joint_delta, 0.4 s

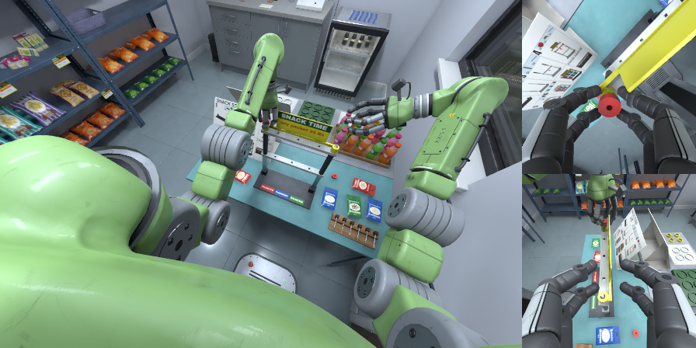R joints 8 29 60 28 117 -143 75, 621 -68 520, 2 82 -57, 100 -2 1, 30, tips 19 -23 146, 18 23 147, -18 23 147, -18 -23 147. L joints 3 25 77 10 59 -146 98, 608 227 417, 0 0 -100, -74 -67 0, 21, tips 18 19 147, 18 -19 147, -18 -18 147, -18 18 147. Torso joints 836. Base. Camera 98 27 916, 47 21 -86, 40 -92 0

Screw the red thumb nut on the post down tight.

R500501513484497503495501t500500500i500500499m500500500r500500499 L501499492520521475715502t500501500i500499500m500499500r500501500 T497 B500500500
